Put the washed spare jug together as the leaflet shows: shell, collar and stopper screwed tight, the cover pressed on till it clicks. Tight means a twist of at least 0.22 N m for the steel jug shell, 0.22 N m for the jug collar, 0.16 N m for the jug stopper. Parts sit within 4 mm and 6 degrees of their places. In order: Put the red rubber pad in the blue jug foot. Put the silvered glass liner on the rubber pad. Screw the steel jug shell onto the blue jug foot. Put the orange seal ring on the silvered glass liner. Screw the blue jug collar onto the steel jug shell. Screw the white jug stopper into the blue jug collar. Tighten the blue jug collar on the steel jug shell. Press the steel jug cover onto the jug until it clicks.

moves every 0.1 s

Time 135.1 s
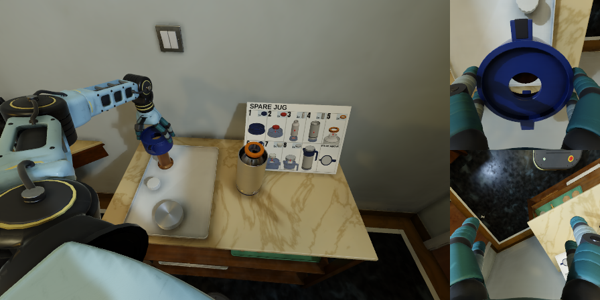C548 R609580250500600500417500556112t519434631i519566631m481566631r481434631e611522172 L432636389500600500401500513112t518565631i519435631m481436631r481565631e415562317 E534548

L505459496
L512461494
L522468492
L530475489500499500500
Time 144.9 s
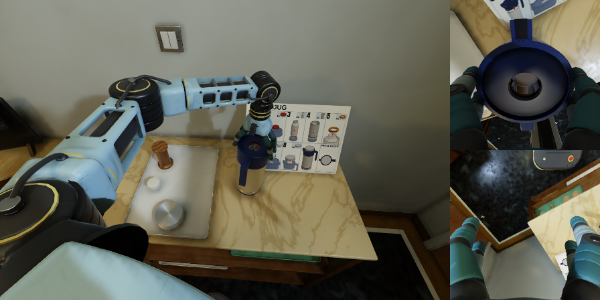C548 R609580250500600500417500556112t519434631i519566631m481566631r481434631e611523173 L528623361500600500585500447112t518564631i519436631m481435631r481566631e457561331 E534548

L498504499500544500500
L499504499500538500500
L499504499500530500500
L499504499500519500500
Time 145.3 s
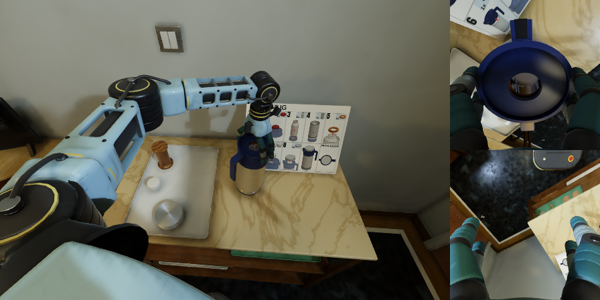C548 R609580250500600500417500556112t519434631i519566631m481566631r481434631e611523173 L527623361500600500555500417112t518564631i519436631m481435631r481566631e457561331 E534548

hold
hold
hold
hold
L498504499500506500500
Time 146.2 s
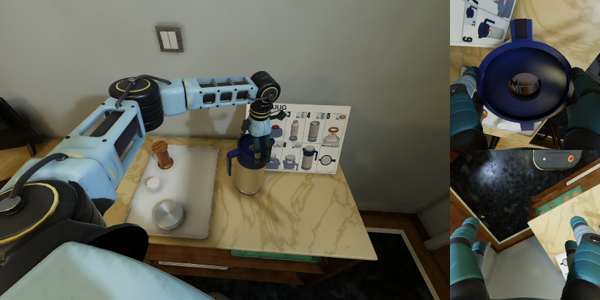C548 R609580250500600500417500556112t519434631i519566631m481566631r481434631e611523173 L527623361500600500527500404112t518564631i519435631m481435631r481566631e457561331 E534548

L499505499500538500500e501499500
L498505500500538500500e500499500
L498505500500539500500e500499500
L498505500500539500500
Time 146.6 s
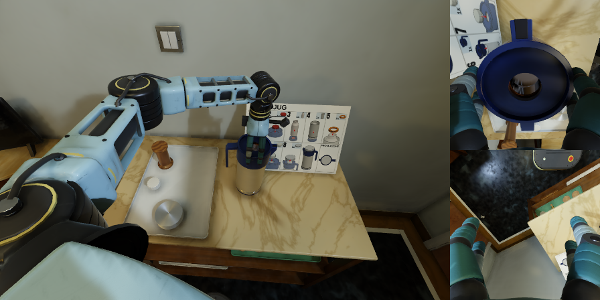C548 R609580250500600500417500556112t519434631i519566631m481566631r481434631e611522173 L527623361500600500483500402112t518564631i519436631m481435631r481566631e457559331 E534548

L499505500500538500500
L499505500500538501500
L499505500500538501500
L499505500500538500500
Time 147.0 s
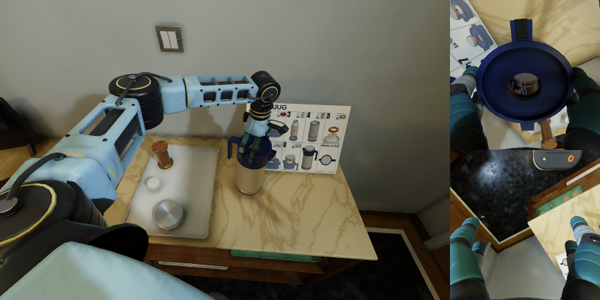C548 R609580250500600500417500556112t519434631i519566631m481566631r481434631e611522173 L527623361500600500442500418112t518565631i519436631m481435631r481566631e458559331 E534548

L499504500500537500500
L498504500500532500500
L498504500501525500500
L499504500501516500500
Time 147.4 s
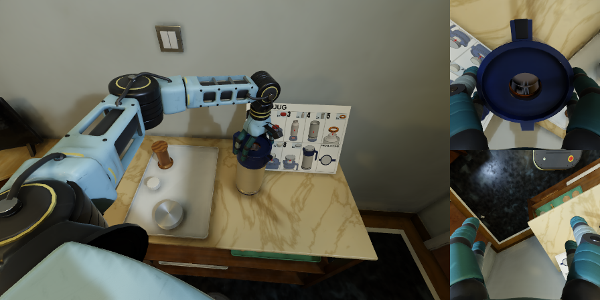C548 R609580250500600500417500556112t519434631i519566631m481566631r481434631e611522173 L527623361500600500417500444112t518565631i519436631m481435631r481566631e457559331 E534548

hold
L499504500500503500500
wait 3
Lt500497501i500506502m500504501r500497501
L498502500t501500500i500499500m500499500r500499500
Lt500502500i500498500m500498500r500502500
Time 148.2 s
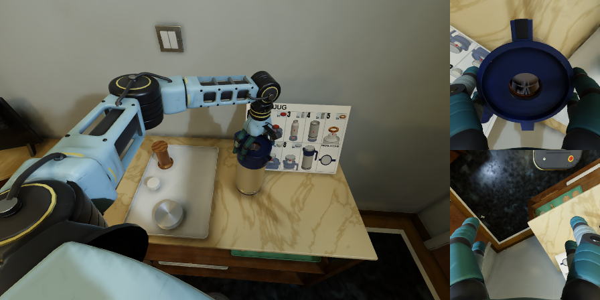C548 R609580250500600500417500556112t519434631i519566631m481566631r481434631e611522173 L527623361500600500415500447112t519565631i519435631m481435631r481567630e457559331 E534548

L498501499t500504498i500496498m500496498r500504498
L498500499t499510494i500490494m500490494r500510494
Lt500512493i500488493m500488492r500511493
Lt500508495i500491495m500492495r500507495
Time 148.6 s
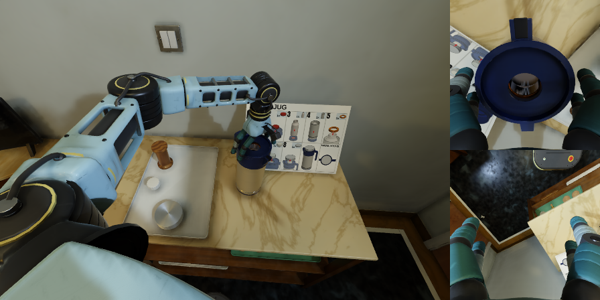C548 R609580250500600500417500556112t519434631i519566631m481566631r481434631e611522172 L527623361500600500415500447112t518575626i519426626m481426626r481575626e457559331 E534548

L499498499t500502498i500496498r500503498
hold
Li500501500
Li500501500
L499500500
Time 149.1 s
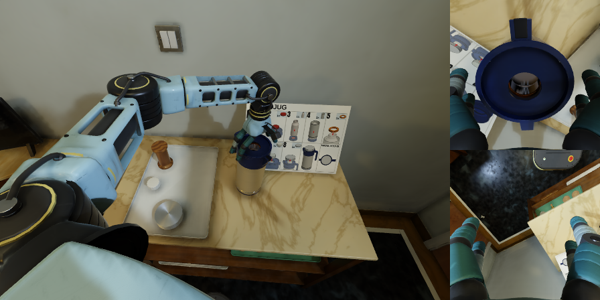C548 R609580250500600500417500556112t519434631i519566631m481566631r481434631e611522172 L527623361500600500415500447112t518577624i519423624m481423624r481578624e457559331 E534548

hold
hold
L499496499
L499491499
L499487499
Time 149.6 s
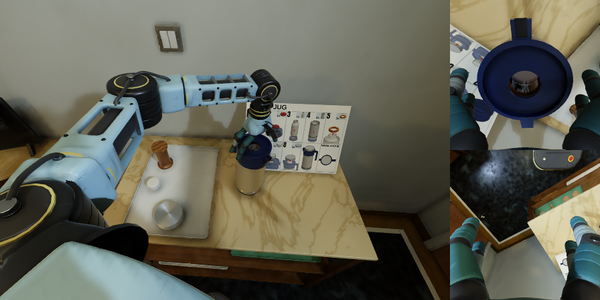C548 R609580250500600500417500556112t519434631i519566631m481566631r481434631e611522172 L527621361500600500415500447112t518577624i519423624m481423624r481578624e457559331 E534548

L499487499
L499488499
L499490500500498500500
L499493500500489500500
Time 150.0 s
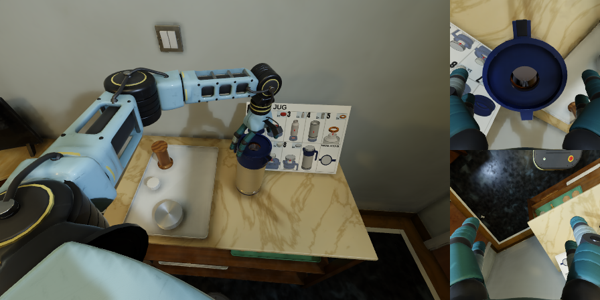C548 R609580250500600500417500556112t519434631i519566631m481566631r481434631e611523172 L527618361500600500416500446112t518577624i519423624m481423624r481578624e456557331 E534548

L499496500500477500500
L499498499500461500500
L499499498500448500500
L499499498500439500500
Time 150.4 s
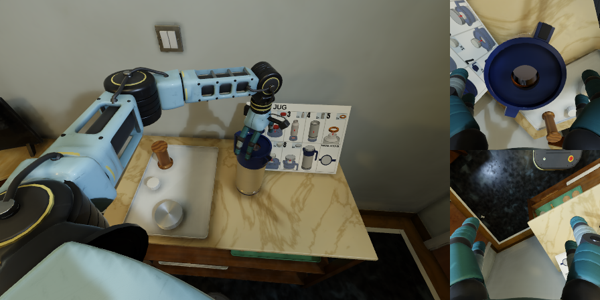C548 R609580250500600500417500556112t519434631i519566631m481566631r481434631e611522172 L527617361500600500448500414112t518577624i519423624m481423624r481578624e456557331 E534548

L499500499500436500500
L499500500500435500500
L499500500500435500500
L499500499500435500500
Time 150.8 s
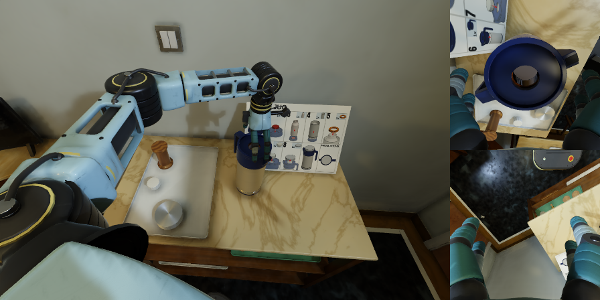C548 R609580250500600500417500556112t519434631i519566631m481566631r481434631e611522172 L527617361499600500522500402112t518577624i519423624m481423624r481578624e457558331 E534548

L499500499500434500500e501497500
L499499499500434500500
L499499500501434500500
L499499499501435500500
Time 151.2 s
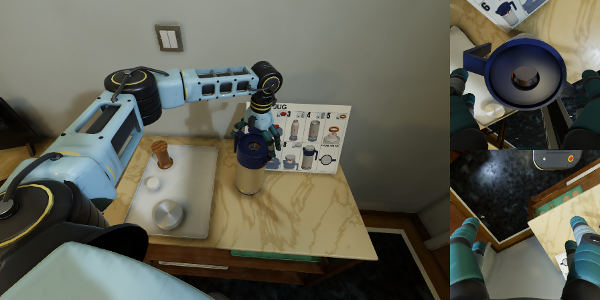C548 R609579250500600500417500556112t519434631i519566631m481566631r481434631e611522172 L527617361500600500584500445112t518577624i519423624m481423624r481578624e457557331 E534548

L499499499500435500500
L499499499500435500500
L499499499500435500500
L499500499500435500500
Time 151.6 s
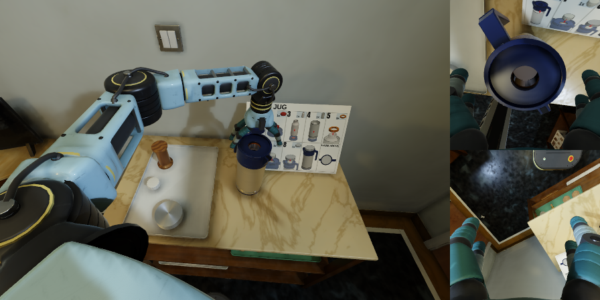C548 R609579250500600500417500556112t519434631i519566631m481566631r481434631e611522172 L527617361500600500598500518112t518577624i519423624m481423624r481578624e456557331 E534548

L499500499500435500500
L498499499500435500500
L499499499500435500500
L499499499500435500500
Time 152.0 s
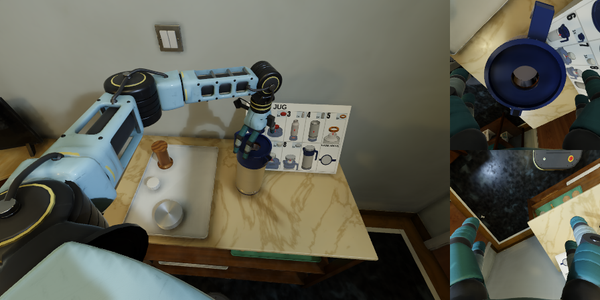C548 R609579250500600500417500556112t519434631i519566631m481566631r481434631e611522172 L527617361500600500559500581112t518577624i519423624m481423624r481578624e456558331 E534548

L499500499500434500500
L499500499500434500500
L499500499500434500500
L499499499500435500500e502499500
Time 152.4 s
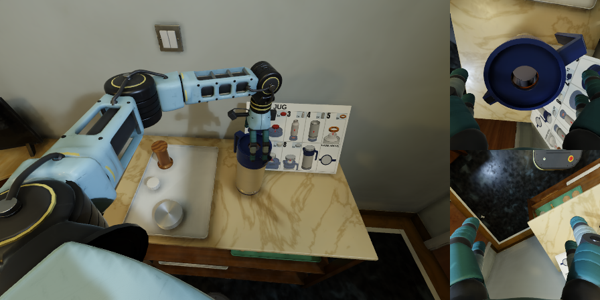C548 R609579250500600500417500556112t519434631i519566631m481566631r481434631e611522172 L527617361500600500486500599112t518577624i519423624m481423624r481578624e456558331 E534548

L499499499500435500500
L499499499500435500500
L499500499500435500500
L499500499500435500500
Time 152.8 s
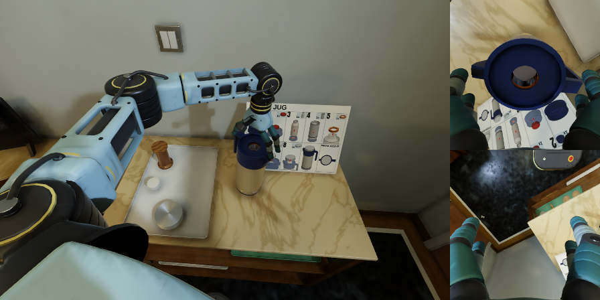C548 R609580250500600500417500556112t519434631i519566631m481566631r481434631e611523172 L527617361500600500421500562112t518577624i519423624m481423624r481578624e456559331 E534548

L499500499500436500500
L499499499500445500500
L499500499500457500500
L499501499500474500500
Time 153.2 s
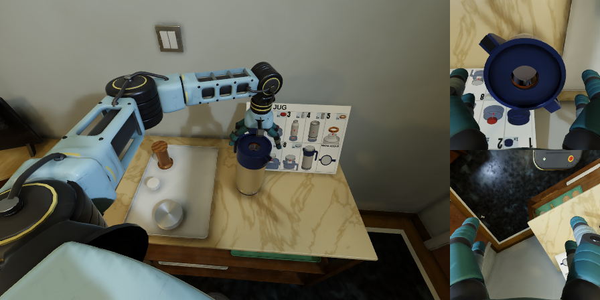C548 R609580250500600500417500556112t519434631i519566631m481566631r481434631e611523172 L527617361500600500400500505112t518577624i519423624m481423624r481578624e456559331 E534548

L499504500
L499507500
L499510499
L499511499
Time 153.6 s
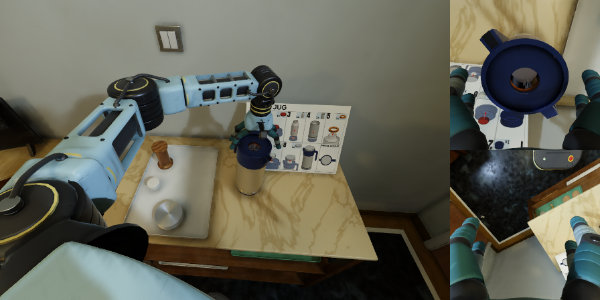C548 R609580250500600500417500556112t519434631i519566631m481566631r481434631e611523172 L527620361500600500400500498112t518577624i519423624m481423624r481578624e457560331 E534548

L499511499
L498510500500500499500
L498508500
L498505500
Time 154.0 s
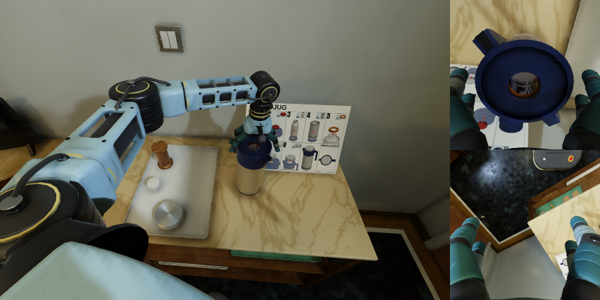C548 R609580250500600500417500556112t519434631i519566631m481566631r481434631e611523172 L526623361500600500400500498112t518577624i519423624m481423624r481578624e456562331 E534548

hold
hold
hold
L500499498t500498502i500504503m500505503r500496503
hold
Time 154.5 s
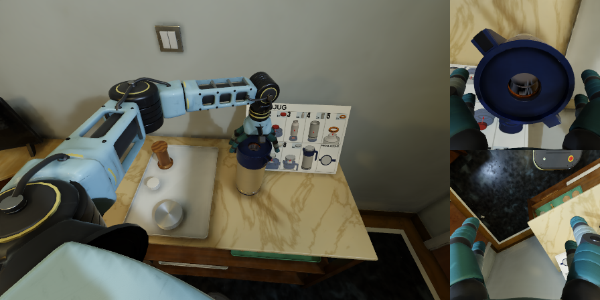C548 R609580250500600500417500556112t519434631i519566631m481566631r481434631e611523172 L527624361500600500400500498112t518576625i519425625m481425625r481576625e456562331 E534548

Lt500497502i500504503r500495503
Lt500496503i500505503m500504503r500495503
Lt500496503i500505503m500504503r500495503
Lt500496503i500505503m500504503r500495503
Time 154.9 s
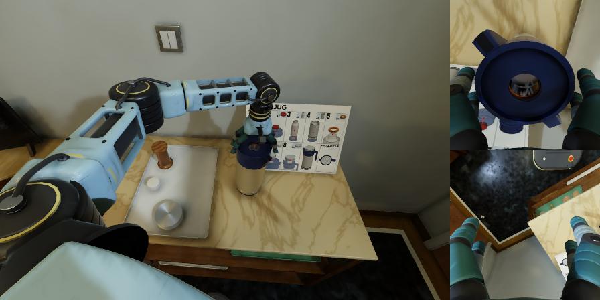C548 R609580250500600500417500556112t519434631i519566631m481566631r481434631e611523172 L527623361500600500400500498112t518572628i519430629m481429629r481571629e456562331 E534548

Lt500494503i500505503m500506503r500495503
Lt500493503i500505502m500507502r500495502
Lt500494502i500501501m500502501r500499501
Li500509503m500508503r500492503
Lt500494502i500514504m500513504r500487504
Lt500495502i500513504m500512504r500489504
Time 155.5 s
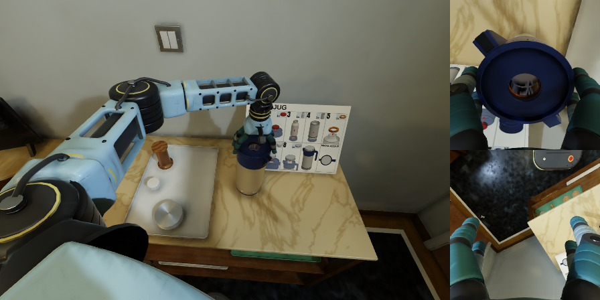C548 R609580250500600500417500556112t519434631i519566631m481566631r481434631e611523172 L527623361500600500400500498112t518566631i519435631m481434631r481566631e457562331 E534548

Lt500496502i500509503m500509503r500492503
hold
Lr500491503
hold
L499502499
L499504499
L499505499500504500500
L499505499500511500500
L499505500500521500500
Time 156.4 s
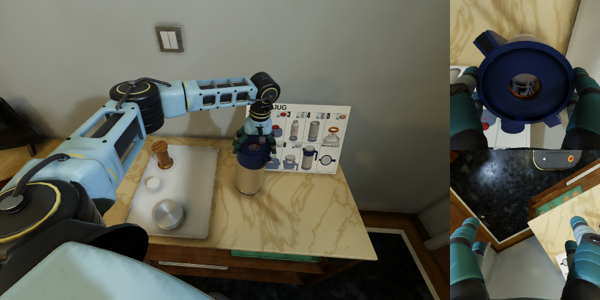C548 R609580250500600500417500556112t519434631i519566631m481566631r481434631e611523173 L527623361500600500400500503112t519567631i519435631m481434631r481567631e457562331 E534548

L499505500500531500500e501498500
L499505500500538500500
L498505500500542500500
L498505500500544500500
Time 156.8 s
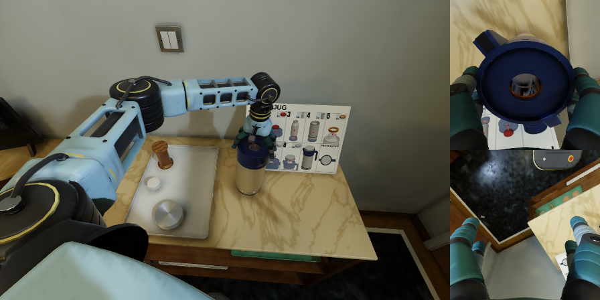C548 R609580250500600500417500556112t519434631i519566631m481566631r481434631e611523173 L527624361501600500409500541112t519567631i519435631m481434631r481567630e457561331 E534548

L499505500500544500500
L499505500500544500500
L499505499500544501500
L499505499500544501500
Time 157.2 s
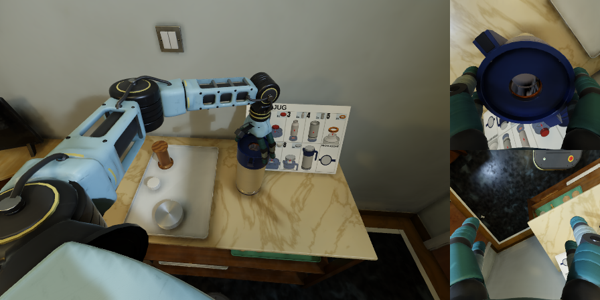C548 R609580250500600500417500556112t519434631i519566631m481566631r481434631e611522173 L527624362501600500440500580112t519567631i519435631m481434631r481567630e457561331 E534548

L499505500500544500500
L499505500500544500500
L499505500500544500500
L499505499500544500500
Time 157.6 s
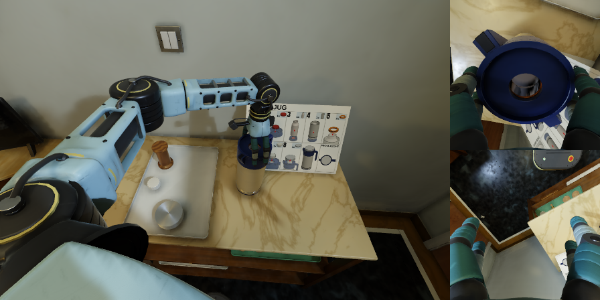C548 R609580250500600500417500556112t519434631i519566631m481566631r481434631e611522173 L527624362501600500487500599112t519567631i519435631m481434631r481567630e457561331 E534548

L499505499500544500500
L499505499500544500500
L499505499500544501500
L499505499500544501500
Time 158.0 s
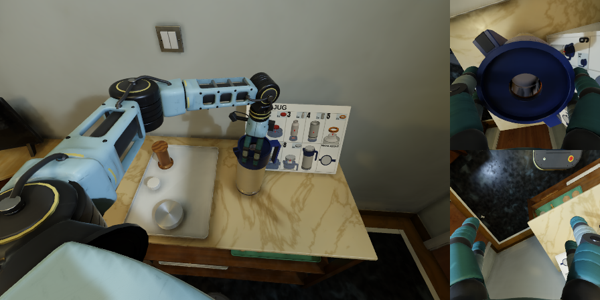C548 R609580250500600500417500556112t519434631i519566631m481566631r481434631e611522173 L528624361501600500537500593112t519567631i519435631m481434631r481567630e457561331 E534548

L499505499500544500500
L499505499500544500500
L499505499500544500500
L499505499500544500500
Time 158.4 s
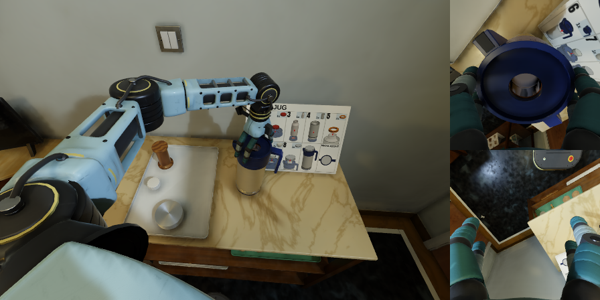C548 R609580250500600500417500556112t519434631i519566631m481566631r481434631e611522173 L528624361500600500578500563112t519567631i519435631m481434631r481567630e457561331 E534548

L499505499500544500500
L499505499500544500500e501499500
L499505499500544500500e501498500
L499505499500541500500
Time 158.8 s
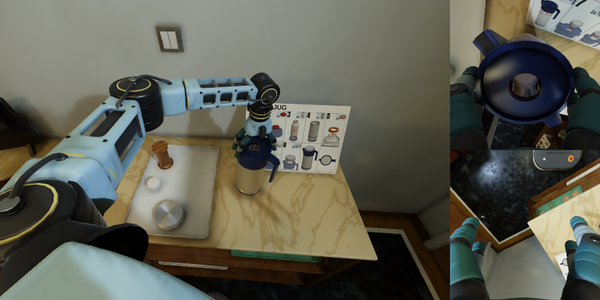C548 R609580250500600500417500556112t519434631i519566631m481566631r481434631e611523173 L528624361500600500599500517112t519567631i519435631m481434631r481567631e457560331 E534548

L499505499500534500500
L499505499500523500500
L499505499500513500500
hold
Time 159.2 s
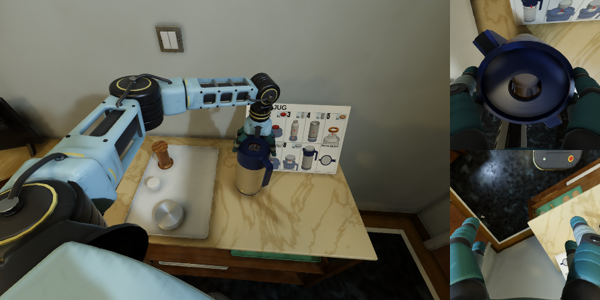C548 R609580250500600500417500556112t519434631i519566631m481566631r481434631e611523173 L528624361500600500599500486112t519567631i519435631m481434631r481567631e457560331 E534548

hold
hold
L499505499500503500500
L499504499500507500500
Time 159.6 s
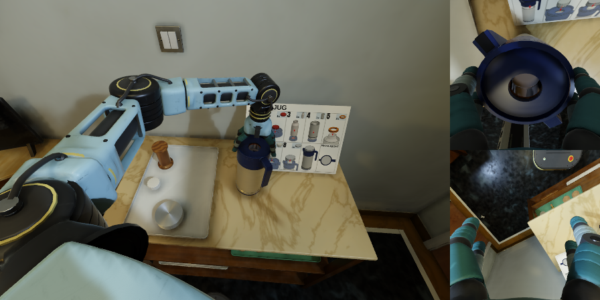C548 R609580250500600500417500556112t519434631i519566631m481566631r481434631e611523173 L528624361500600500599500483112t519567631i519434631m481434631r481567631e457560331 E534548

L499505499500512500500
L499505499499516500500
L499505499499518500500
L499505499500519500500
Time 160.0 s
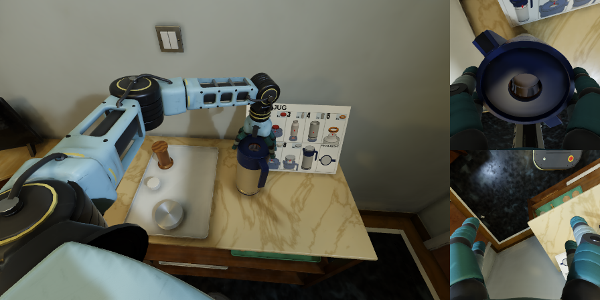C548 R609580250500600500417500556112t519434631i519566631m481566631r481434631e611523173 L528624361500600500594500467112t519567631i519434631m481434631r481567631e457560331 E534548

L499505499500520500500
L499505499500519500500
L499505499500517500500
L499505499500514500500
